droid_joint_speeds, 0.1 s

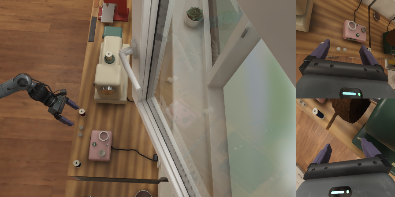R joints -6 29 -39 118 -43 -51 -131, 289 -19 125, 24 49 -84, 73 -66 -18, 94. L joints -39 17 45 109 -64 -10 -136, 284 450 152, 67 -28 -68, -9 -95 30, 94. Torso joints 728. Camera 604 31 1437, 4 39 -92, 100 4 6

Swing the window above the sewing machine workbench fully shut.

[0.00, 0.01, 0.00, 0.00, -0.01, 0.00, 0.00, 0.00, 0.15, -0.12, 0.09, 0.44, 0.01, -0.07, 0.74, 0.00, 0.000]
